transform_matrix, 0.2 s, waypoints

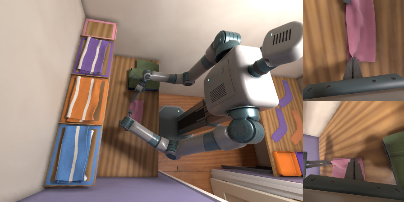R 545 -94 34, 37 59 -72, -30 -66 -69, 2. L 565 123 30, -6 -11 -99, -100 4 5, 2. Base. Camera 584 338 1202, -16 -35 -92, -98 -1 17
right matrix: 0.878 -0.301 0.372 0.545 -0.474 -0.656 0.587 -0.094 0.067 -0.692 -0.719 0.034; gripper: 0.002
left matrix: -0.032 -0.998 -0.055 0.565 -0.994 0.037 -0.107 0.123 0.109 0.051 -0.993 0.030; gripper: 0.002
base: 0.000 0.000 0.000

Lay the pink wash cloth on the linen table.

right matrix: 0.878 -0.304 0.368 0.546 -0.473 -0.657 0.586 -0.096 0.064 -0.689 -0.722 0.034; gripper: 0.017
left matrix: -0.032 -0.998 -0.056 0.566 -0.994 0.038 -0.107 0.124 0.109 0.052 -0.993 0.029; gripper: 0.017
base: 0.000 0.000 -0.001
